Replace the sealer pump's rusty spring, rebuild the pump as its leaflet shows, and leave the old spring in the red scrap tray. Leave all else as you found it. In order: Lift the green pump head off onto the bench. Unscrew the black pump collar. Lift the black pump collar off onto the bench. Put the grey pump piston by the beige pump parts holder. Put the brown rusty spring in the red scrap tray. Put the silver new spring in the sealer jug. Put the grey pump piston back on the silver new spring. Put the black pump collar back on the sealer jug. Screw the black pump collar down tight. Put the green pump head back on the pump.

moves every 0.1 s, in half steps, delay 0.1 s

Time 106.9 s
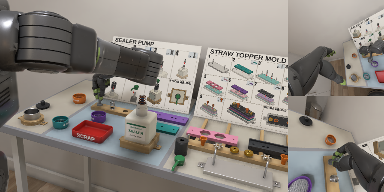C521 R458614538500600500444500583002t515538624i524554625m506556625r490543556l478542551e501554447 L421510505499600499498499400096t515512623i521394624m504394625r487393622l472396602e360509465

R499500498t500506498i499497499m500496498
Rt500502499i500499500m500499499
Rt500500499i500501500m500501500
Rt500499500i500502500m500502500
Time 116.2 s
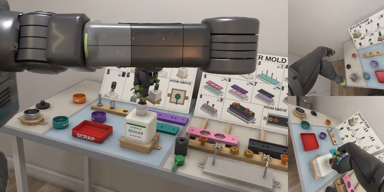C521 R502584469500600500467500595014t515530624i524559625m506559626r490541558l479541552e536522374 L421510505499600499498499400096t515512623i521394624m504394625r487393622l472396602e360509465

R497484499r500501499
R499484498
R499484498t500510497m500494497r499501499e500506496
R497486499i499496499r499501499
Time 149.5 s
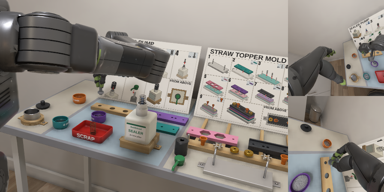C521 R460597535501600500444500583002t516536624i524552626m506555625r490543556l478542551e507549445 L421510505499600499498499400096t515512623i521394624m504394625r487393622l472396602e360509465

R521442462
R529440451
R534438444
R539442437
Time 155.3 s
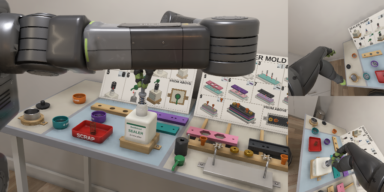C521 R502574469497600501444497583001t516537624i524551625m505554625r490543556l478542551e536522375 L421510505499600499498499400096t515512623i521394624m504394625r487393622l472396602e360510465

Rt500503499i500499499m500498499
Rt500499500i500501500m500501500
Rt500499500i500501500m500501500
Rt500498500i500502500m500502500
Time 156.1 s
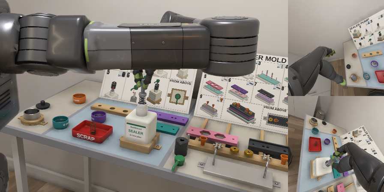C521 R502574469497600501444498583013t516531624i525558625m505561625r490542556l478541551e536522375 L421510505499600499498499400096t515512623i521394624m504394625r487393622l472396602e360510465

Rt499495501i499508501r500499504l501499504
Rr500499507l501499506
Ri499500500
Rr500499503l500499504
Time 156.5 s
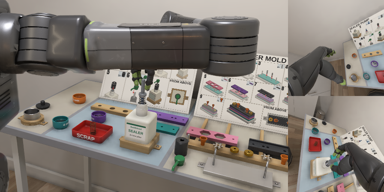C521 R502574469497600501444498583030t515524625i524569626m506569625r490541564l479540557e536522375 L421510505499600499498499400096t515512623i521394624m504394625r487393622l472396602e360510465

Rr500500501l500500502
Rr500500501l500500501
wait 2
R497484499t500498499i500502500m500502500
R497470499499500498500i500503500m500503500
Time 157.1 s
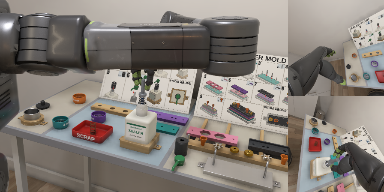C521 R502574469497600501444498583030t515524625i524569625m506569625r490540566l479539560e536522375 L421510505499600499498499400096t515512623i521394624m504394625r487393622l472396602e360510465

R497460499498500496500t500497500i500503501m500503501
R497460499t500497500i500503500m500503500
R497462499500500496500t500497500i500503500m500503500
R497464499t500498500
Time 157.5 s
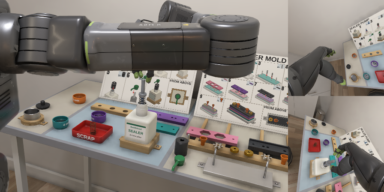C521 R502566469499600500444499583038t515520624i524573625m506573625r490540566l479539560e536522376 L421510505499600499498499400096t515512623i521394624m504394625r487393622l472396602e360510465

R497476499i500501500
R497488499
hold
hold
hold
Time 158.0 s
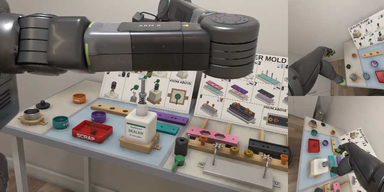C521 R502563469500600500444500583040t515519624i524574625m506574625r490540566l479539560e536523376 L421510505499600499498499400096t515512623i521394624m504394625r487393622l472396602e360510465

R516488492500492500500t500496500i500504500m500504500
R536480483500486500500t500497500i500503500m500503500
R557484475500480500500t500494500i500506500m500505500
R566496470499478498500t500498500i500502500m500502500
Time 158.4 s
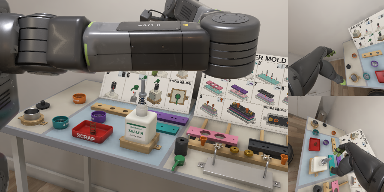C521 R509561467500600500437500578047t515516624i524578625m506578625r490540566l479539560e536522373 L421510505499600499498499400096t515512623i521394624m504394625r487393622l472396602e360510465

R575510467499478498500t500495500i500504500m500505500
R580520467500476500500t501498500i500502500m500502500
R576530469498476501500t501497500i500503500m500503500
R567538474500476500500
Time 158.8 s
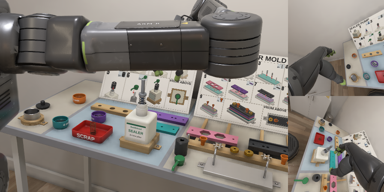C521 R525565460500600500425500567055t515512624i524582625m506582625r490540566l479539560e535521370 L421510505499600499498499400096t515512623i521394624m504394625r487393622l472396602e360510465

R552556479499478498500t500498500
R541574483499478498500
R529588487499480498500
R521596489500484500500
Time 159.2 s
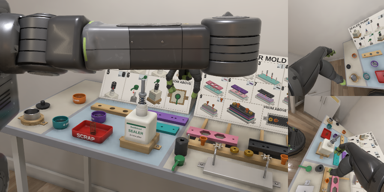C521 R534579457500600500416500555057t515510624i524583625m506583625r490540566l479539560e536522373 L421510505499600499498499400096t515512623i521394624m504394625r487393622l472396602e360510465

R512596493
R505588497
R499580498
R497574499
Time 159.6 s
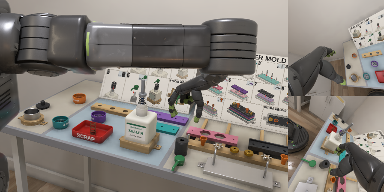C521 R536598456500600500414500552058t515510624i524583625m506583625r490540566l479539560e537525377 L421510505499600499498499400096t515512623i521394624m504394625r487393622l472396602e360510465

R497566499
R497556499
R499534498
hold
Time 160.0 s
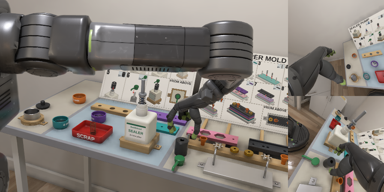C521 R536609456500600500414500552058t515510624i524583625m506583625r490540566l479539560e537527381 L421510505499600499498499400096t515512623i521394624m504394625r487393622l472396602e360510465

hold
hold
hold
R497506499t500502500
R497518499i500498500m500498500
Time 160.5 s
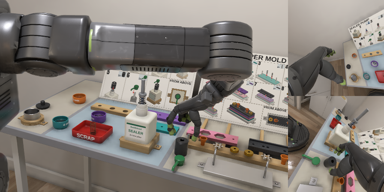C521 R536610456500600500414500552057t515510624i524583625m506583625r490540566l479539560e537527381 L421510505499600499498499400096t515512623i521394624m504394625r487393622l472396602e360510465

R496524500t500505500
R496524500t500502500i500498500
R497524499t500503500i500498500m500498500
R500522500501498497500t500499500i500499500m500499500
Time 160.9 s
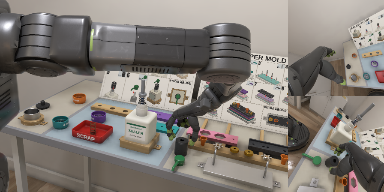C521 R536615456500600500414500552052t515514624i524581625m506581625r490540566l479539560e537529384 L421510505499600499498499400096t515512623i521394624m504394625r487393622l472396602e360510465

R498514501t500499500
R497504499
hold
hold
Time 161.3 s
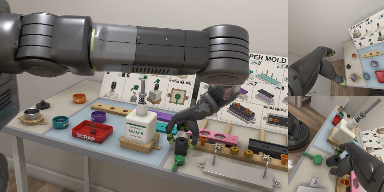C521 R536618456501600500414501551052t515513624i524580625m506580625r490540566l479539560e537529384 L421510505499600499498499400096t515512623i521394624m504394625r487393622l472396602e360510465

hold
Rt500503500i500497500m500497500
Rt500505500i500495500m500495500
Ri500495500m500495500
Rt500504500i500495500m500495500
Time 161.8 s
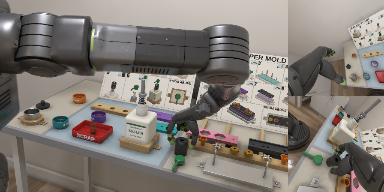C521 R536617456501600500414501551043t515517624i524576625m506576625r490540566l479539560e537529384 L421510505499600499498499400096t515512623i521394624m504394625r487393622l472396602e360510465

Rt500504500i500495500m500495500
Rt500504500i500495500m500495500
Rt500504500i500495500m500495500
Rt500501500i500499500m500499500
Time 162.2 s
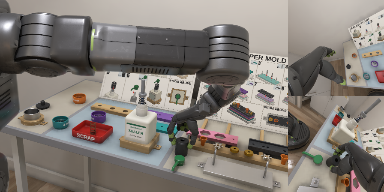C521 R536617456501600500414501551036t515519625i524570626m506571626r490540566l479539560e537529384 L421510505499600499498499400096t515512623i521394624m504394625r487393622l472396602e360510465

Rt500512498i499495499m500496498r500500499l500500499
Rt501523494i499490497m500491496r500500497l501500497
Rt502529491i498487496m500487495
Rr500500497l501500497
Rt503528491i498486496m499485495r500500497
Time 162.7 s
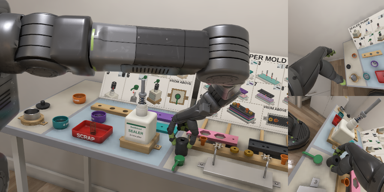C521 R536617456501600500414501551033t515522624i524570625m506571625r490540563l479539557e537529384 L421510505499600499498499400096t515512623i521394624m504394625r487393622l472396602e360510465

Rt503527492r500500497l500500498
Rt502520495i499489498m500489497r500500497l500500498
Rt501519495i499490498r500500497l500500498
Rl500501498
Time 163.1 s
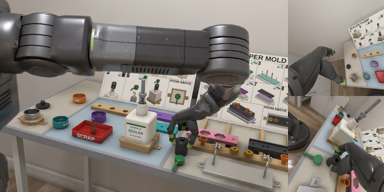C521 R536617456501600500414501551033t516522624i524570625m506571625r490540560l479539554e537529384 L421510505499600499498499400096t515512623i521394624m504394625r487393622l472396602e360510465

Rr500501498l500501498
hold
hold
R497478499r499501499l500501499
R499460498500502500500
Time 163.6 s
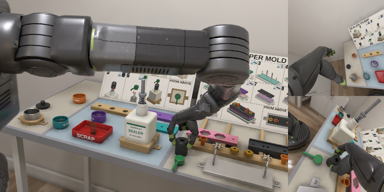C521 R536617456501600500414501551033t516522624i524570625m506571625r490541557l479540552e537529384 L421510505499600499498499400096t515512623i521394624m504394625r487393622l472396602e360510465

R499446498
R497442499r500502499
R497436499
R497432499
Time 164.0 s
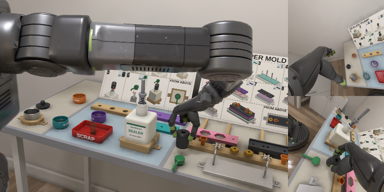C521 R536607456501600500414501552033t516522624i524570625m506571625r490543556l478541551e537526380 L421510505499600499498499400096t515512623i521394624m504394625r487393622l472396602e360510465

R497430499
R496426500
R495420503e499500485
R493416504
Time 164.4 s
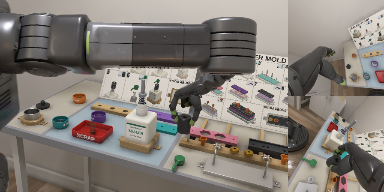C521 R535593456501600500414501552033t516522624i524570625m506571625r490543556l478541551e536523375 L421510505499600499498499400096t515512623i521394624m504394625r487393622l472396602e360510465

R493418504
R490418503
R484414504
R479408507498502501500
